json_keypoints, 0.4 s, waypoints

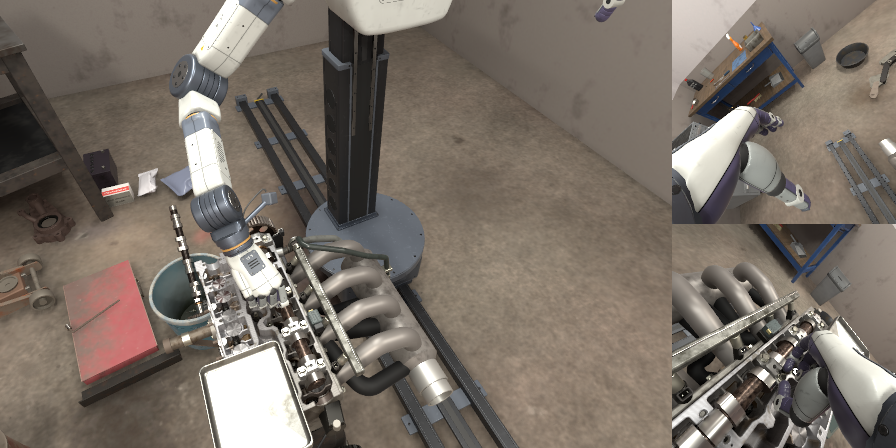R 433 -480 734, 0 -1 -100, 96 28 -1, 4, tips 15 33 106, 18 60 106, 7 43 66, -9 40 59, -22 41 53. L 625 -13 1259, 0 0 -100, -100 0 0, 96, tips 15 12 123, 21 -106 124, 4 -106 125, -13 -107 122, -28 -104 102. Base. Camera 920 -563 1474, -61 29 -74, 44 90 -1
{"right": {"points": [433.8, -479.3, 853.9, 421.9, -483.3, 733.9, 444.8, -476.5, 733.8], "thumb": [14.7, 33.0, 105.9], "index": [18.3, 60.3, 106.3], "middle": [6.7, 43.4, 66.1], "ring": [-9.3, 40.1, 58.8], "little": [-21.6, 40.8, 53.2]}, "left": {"points": [624.7, -13.4, 1378.5, 566.7, -13.4, 1258.5, 682.7, -13.3, 1258.5], "thumb": [15.0, 12.0, 123.1], "index": [21.1, -105.6, 124.2], "middle": [4.0, -106.2, 125.3], "ring": [-12.6, -106.9, 121.5], "little": [-28.2, -104.4, 102.2]}, "base": [0.0, 0.0, 0.000]}

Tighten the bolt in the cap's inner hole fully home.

{"right": {"points": [434.5, -479.9, 853.8, 423.2, -483.3, 733.8, 445.2, -476.1, 733.8], "thumb": [16.2, 34.9, 106.4], "index": [18.2, 59.1, 107.5], "middle": [6.7, 43.4, 70.1], "ring": [-9.8, 40.2, 62.2], "little": [-21.5, 39.9, 56.3]}, "left": {"points": [625.0, -12.9, 1378.3, 566.9, -12.9, 1258.3, 682.9, -12.9, 1258.3]}, "base": [-0.1, -0.1, -0.001]}
